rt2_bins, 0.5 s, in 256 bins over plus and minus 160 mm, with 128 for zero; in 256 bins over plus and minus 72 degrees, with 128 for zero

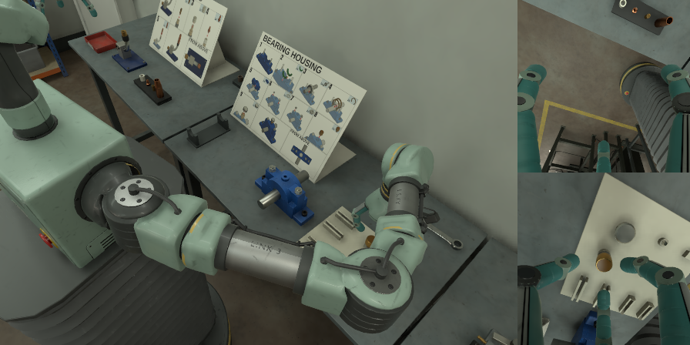R 435 -506 73, 0 1 -100, -96 29 0, 55, tips 0 -42 146, 27 16 147, -28 16 147. L 379 554 325, 0 0 -100, 65 -76 0, 142, tips 0 82 147, 71 -41 147, -71 -41 147. Base. Camera -93 -565 792, 52 41 -75, 62 -78 0

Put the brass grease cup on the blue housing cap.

0 129 129 106 128 128 128 179 128 133 128 127 128 128 129 128 128 128 128 128 128 128 128 0 128 128 128 128 128 128 128 128 128 128 128 128
